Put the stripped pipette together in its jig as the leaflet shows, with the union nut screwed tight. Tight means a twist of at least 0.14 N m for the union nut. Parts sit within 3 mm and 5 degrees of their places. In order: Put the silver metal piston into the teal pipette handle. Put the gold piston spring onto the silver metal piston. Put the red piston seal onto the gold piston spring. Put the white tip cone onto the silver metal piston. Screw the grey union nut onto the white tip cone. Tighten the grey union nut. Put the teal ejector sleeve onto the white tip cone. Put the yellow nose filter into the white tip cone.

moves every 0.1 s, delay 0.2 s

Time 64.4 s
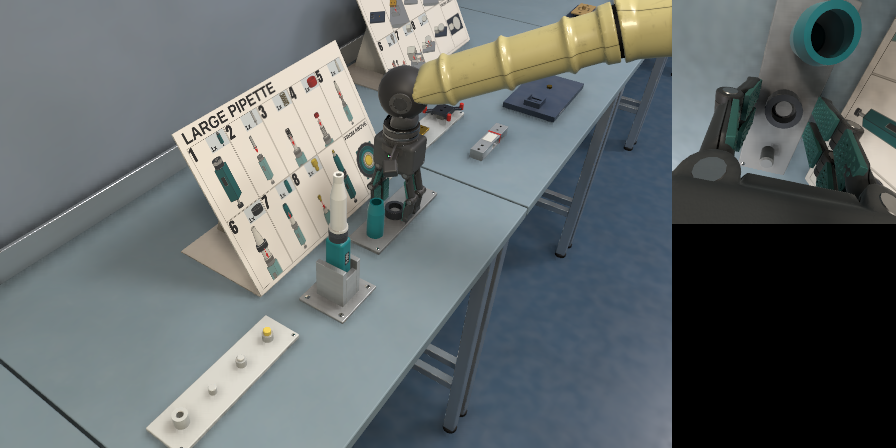C540 R527679480500600500418500557056e633576446

R501501501500500500486
hold
hold
R500499499500500500490
hold
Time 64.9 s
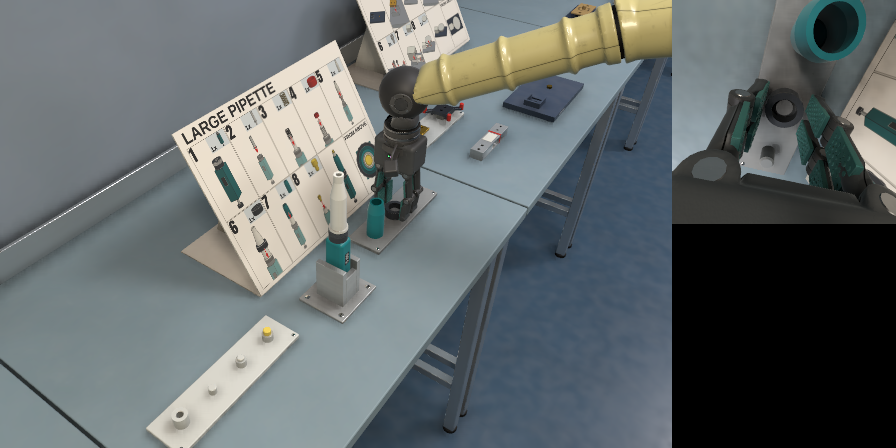C540 R527679481500600500418500557042e633576446

hold
hold
R500500499500500500494
hold
hold
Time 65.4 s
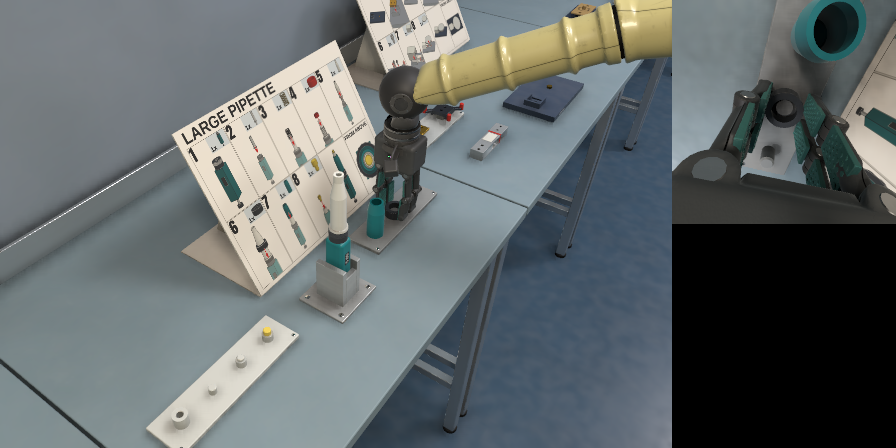C540 R527679481500600500418500557036e633576446

hold
R500496500
R500491500
R500486499e503496499
R500483499e504496499
R499481500500499500500e503494498
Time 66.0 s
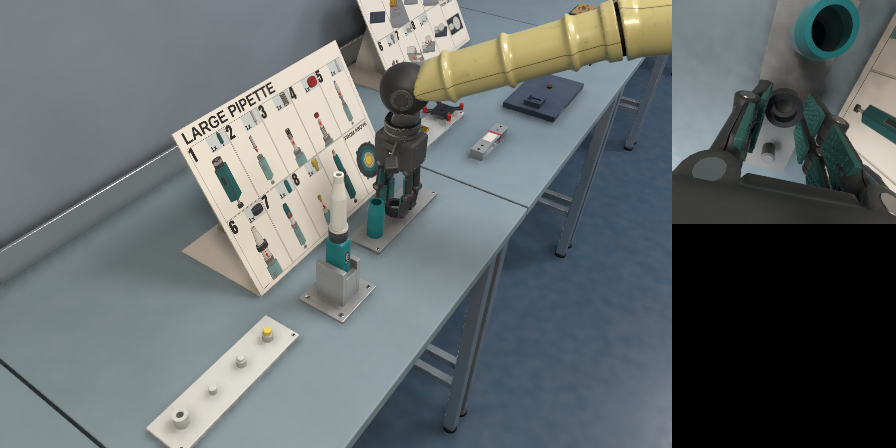C540 R527677481500600500418500557035e634575446

R499479500500496500500e503494498
R500477499500491499500e504494498
R500476499500486499500e505496499
R500473499500483500500
R500472499500483500500
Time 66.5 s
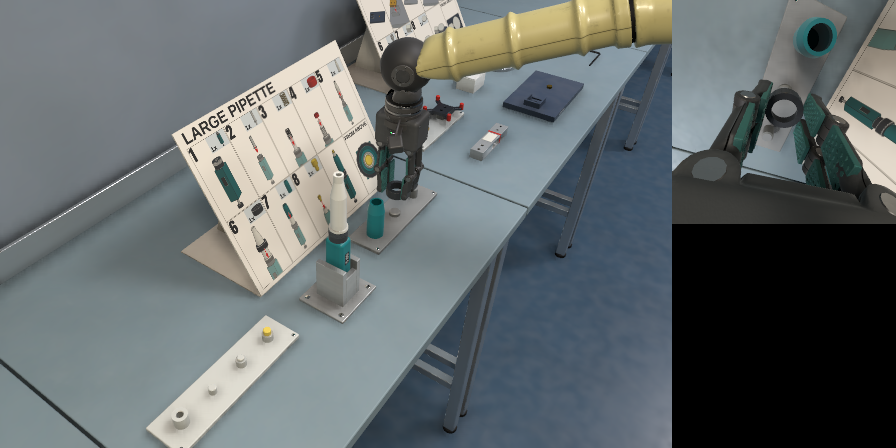C540 R527664481500600500411500545035e637572445

R499470499500483500500
R498468497500483500500
R497468494500483500500
R496468490500483500500
R493470486500484499500e499493496
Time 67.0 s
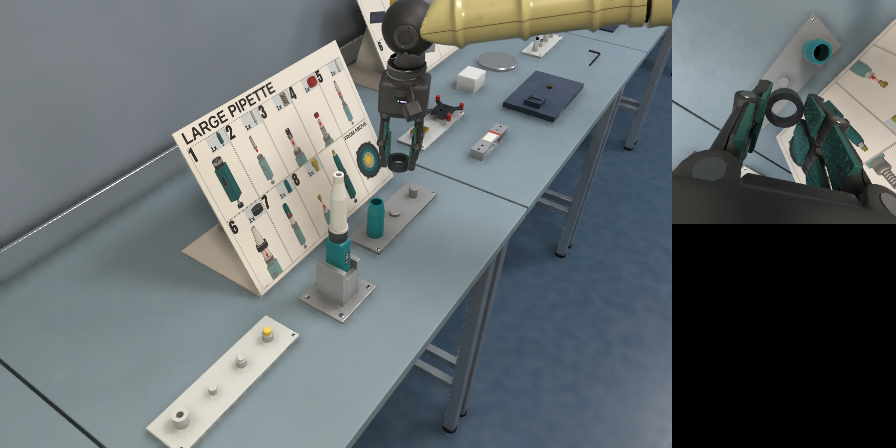C540 R527649480500600500401500517035e639568444

R491472482500484499500
R489476477500483500500
R487477473500483500500
R486478471500483500500
R485479472500483500500
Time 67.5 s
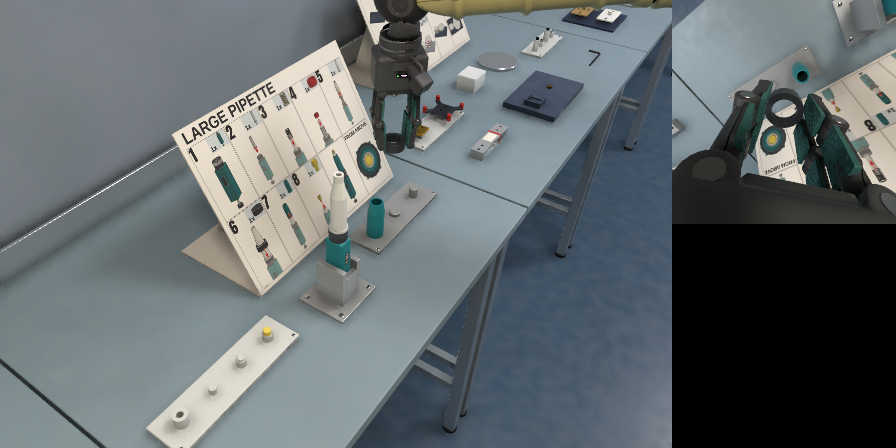C540 R522634470500600500401500484035e638563441

R486479474500483500500e492495496
R487479474500484500500
R487480473499484500500
R487480472499483500500
R487480473500483500500
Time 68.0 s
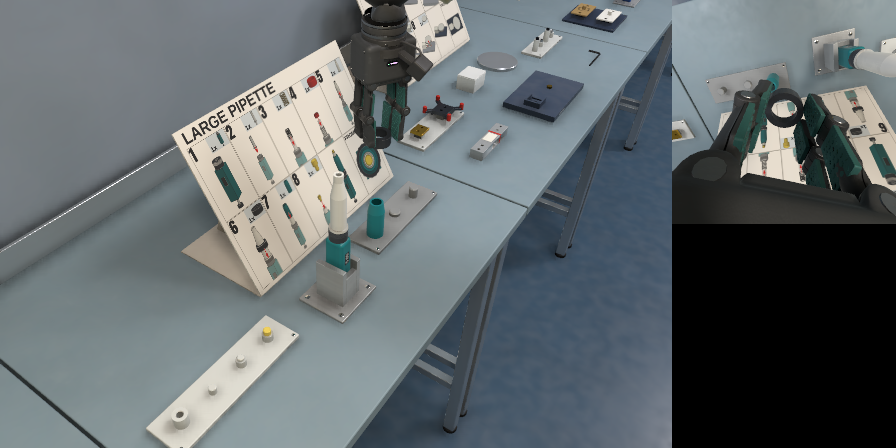C540 R515622456500600500411500454035e634559438

R487481474500483500500
R486483474500483500500e488496494
R485485475500483500500e487498495
R485490476500484500500
R485494477499484500500
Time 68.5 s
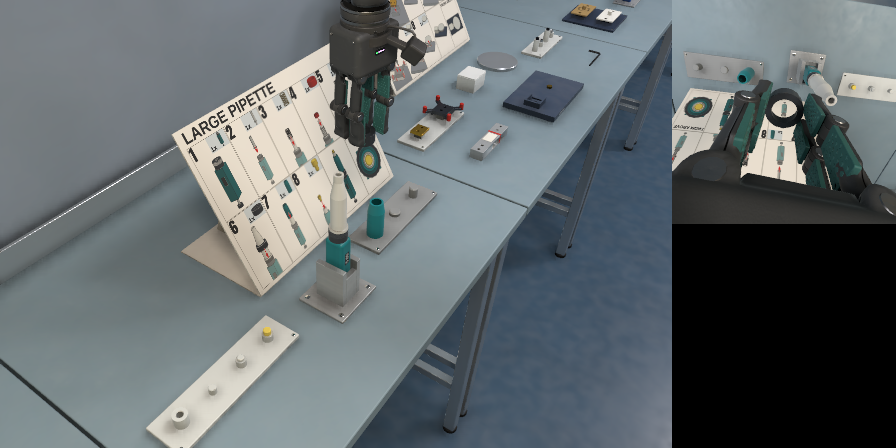C540 R506611440500600501434500425035e626554434

R487502480499483500500
R489509484500484500500
R493515489500490500500
R497518494500495500500
R500518497
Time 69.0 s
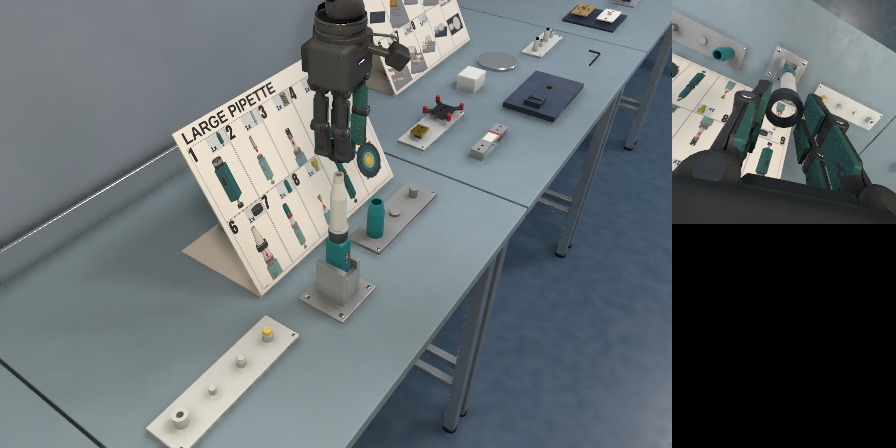C540 R500614430500600500457500410035e620555432

R500516499e501508505
R500513499e501508505
R500511500
R500508500
R500506499
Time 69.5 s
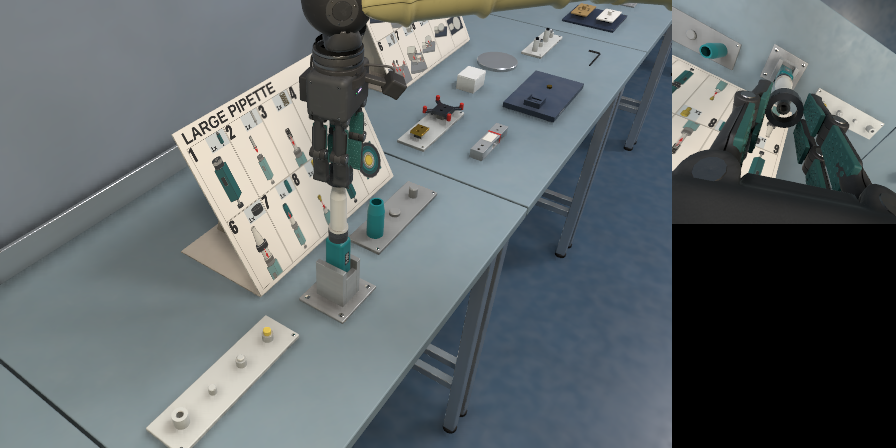C540 R500621429500600500459500409035e619558434

R500504499
R500503500
hold
hold
hold
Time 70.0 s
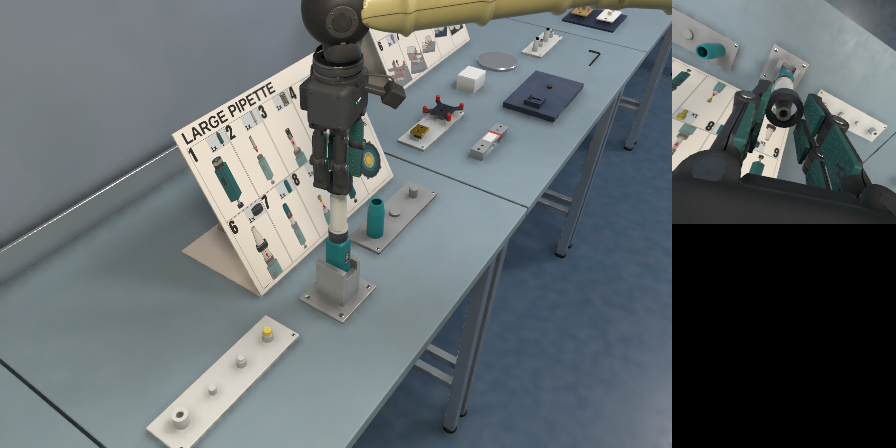C540 R499624429500600500459500409035e619559434

R499502499
R499505499
R499508500
R499508500
R500508499
R500507499
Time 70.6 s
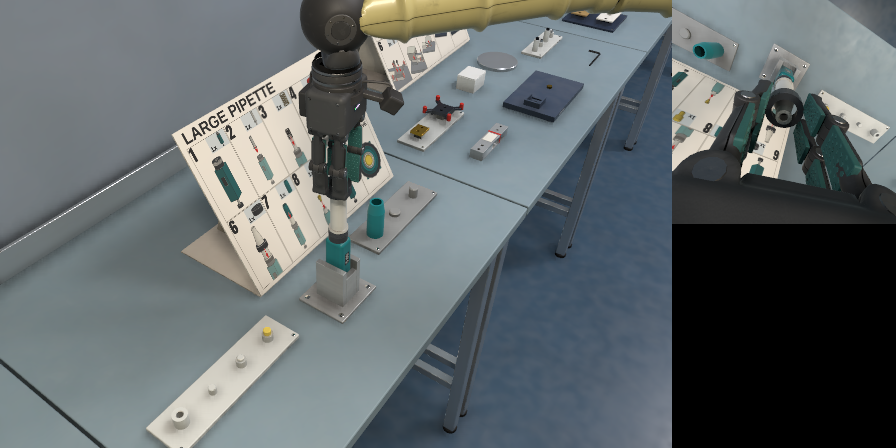C540 R499627429500600500459500409035e619560435

R500506499
R500506500
R500506500
R501506500
R500508500
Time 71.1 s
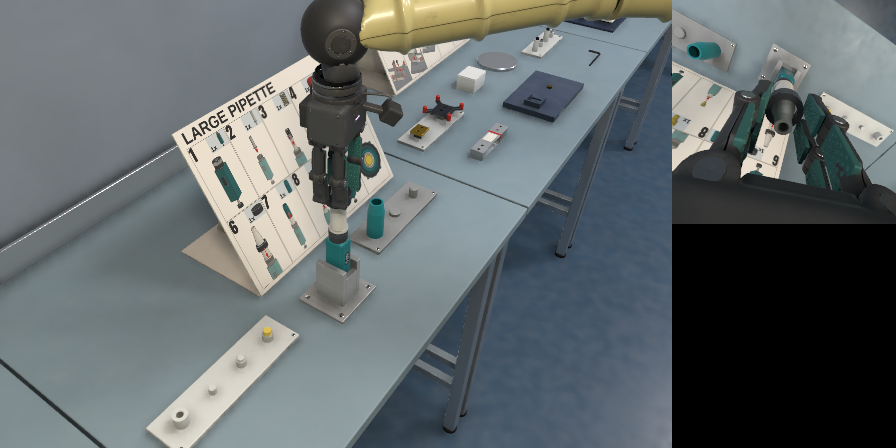C540 R499631429500600500459500409035e618561435

R500509500
R500510499
R500510499
R500510500e500507504
R500510500
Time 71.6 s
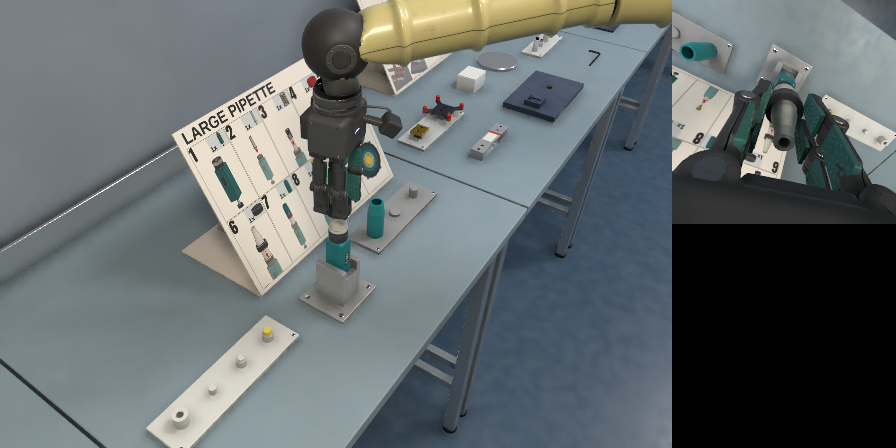C540 R499636429500600500459500409035e618562436

R500509499
R500508498
R499506499
R500504501
R500502501
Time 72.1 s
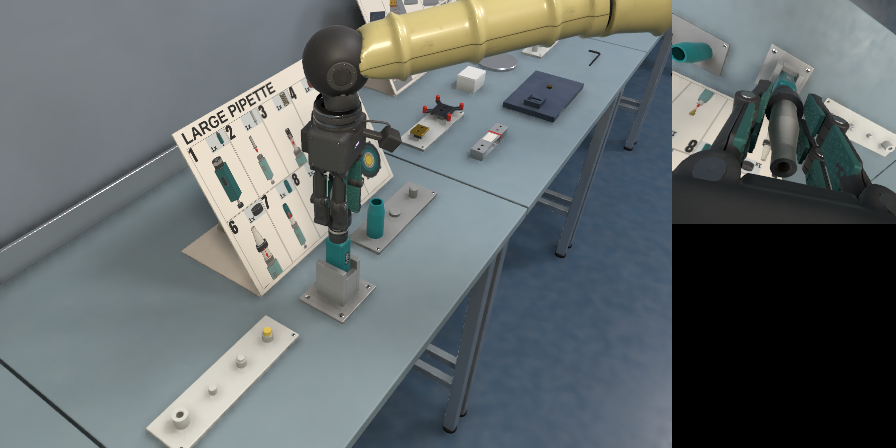C540 R499641429500600500459500409035e618565437

hold
hold
R500501499
R500502499
R500503500
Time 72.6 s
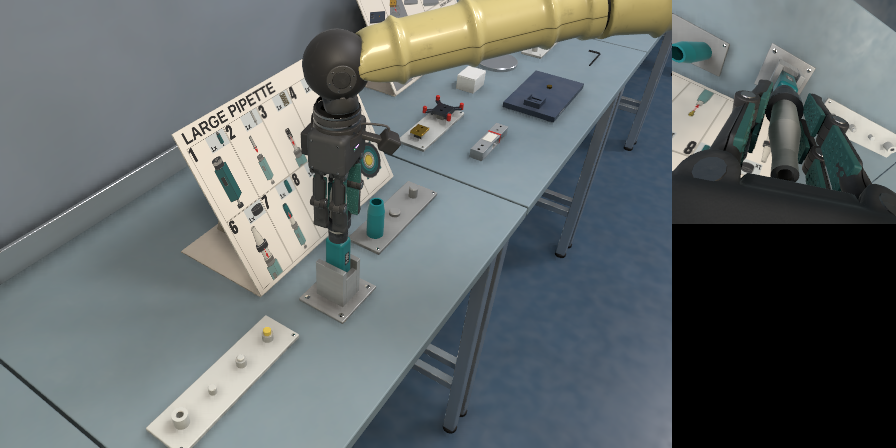C540 R499642430500600500459500409035e618565437

R500503500
R500503499
R500502499
R500501499
R500501499
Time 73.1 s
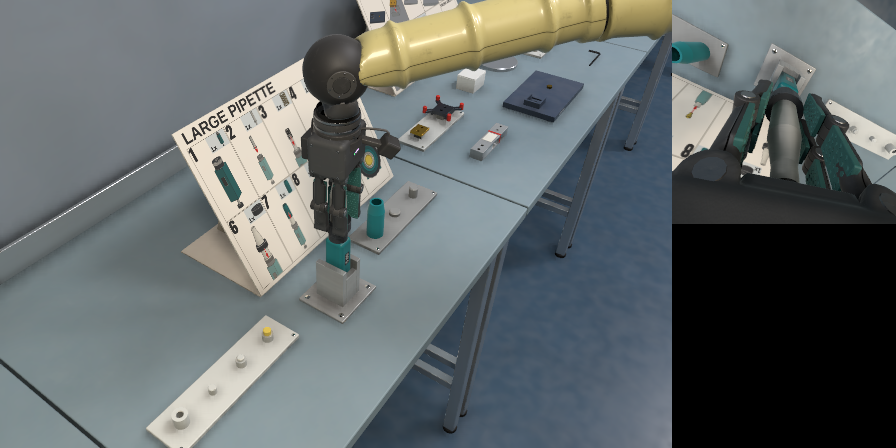C540 R499644429500600500459500409035e617566438

R500502499
hold
hold
R500501500
hold
hold
R500502499
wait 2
